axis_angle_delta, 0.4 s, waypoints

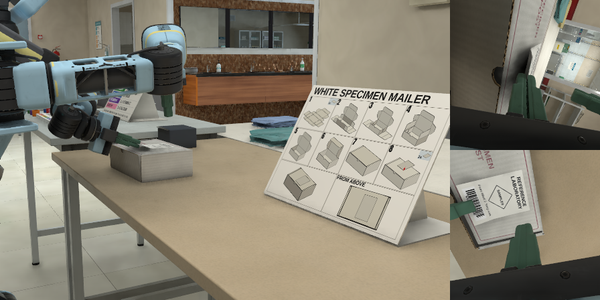R 558 -32 179, 9 0 -100, 100 -2 9, 0. L 468 5 93, 93 -3 -36, 36 -1 93, 0. Base. Camera -129 -1355 331, 55 82 -17, 83 -55 0

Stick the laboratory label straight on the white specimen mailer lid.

right position: 0.0 0.0 0.0; gripper: 0.0
left position: 0.0 0.0 -0.2; gripper: 0.4
base: 0.0 0.0 0.0
